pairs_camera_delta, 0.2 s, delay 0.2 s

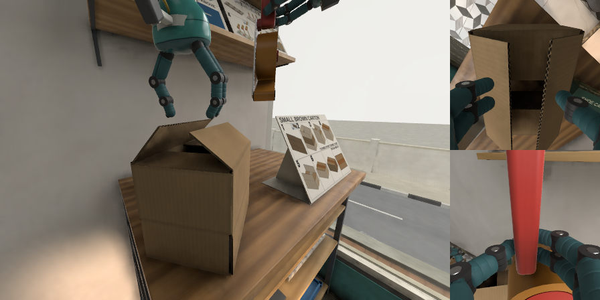R 109 -329 372, -89 20 41, 36 -24 90, 15, tips 0 -16 145, 12 16 146, -12 16 146. L -61 -73 274, 5 93 37, -96 -6 27, 67, tips 0 42 145, 12 -41 147, -12 -41 147. Base. Head -12 14. Camera 281, 0 -97 -24

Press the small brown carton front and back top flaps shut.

R: position x=-34 y=-3 z=+54 rotation rx=+0.8 ry=-2.1 rz=+0.5 grip=-15 thumb thumb_x=+0 thumb_y=+26 thumb_z=-13 index index_x=+0 index_y=-22 index_z=-10 middle middle_x=+0 middle_y=-23 middle_z=-11 | L: position x=-1 y=+14 z=+5 rotation rx=+0.0 ry=-0.7 rz=+0.2 grip=+1 thumb thumb_x=+0 thumb_y=+1 thumb_z=+0 index index_x=+0 index_y=+0 index_z=+0 middle middle_x=+0 middle_y=+0 middle_z=+0 | base forward=+0 left=+0 turn_left=+0.0
